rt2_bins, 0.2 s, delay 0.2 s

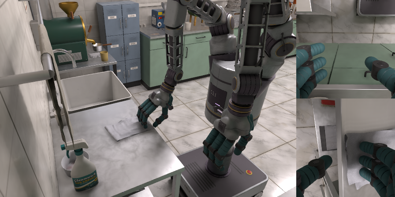R 573 -112 867, 47 0 -88, 88 0 47, 65, tips 0 -48 232, 37 45 235, 0 46 235, -37 49 234. L 447 403 1007, 0 0 -100, -100 -1 0, 96, tips 0 63 232, 37 -61 235, 0 -61 235, -37 -61 235. Camera 1034 856 1695, -36 -78 -52, -91 42 0

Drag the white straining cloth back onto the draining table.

0 126 128 128 128 121 128 185 128 130 128 128 126 128 128 126 128 128 122 128 128 128 128 128 128 128 134 128 128 128 128 128 128 128 128 128 128 128 128
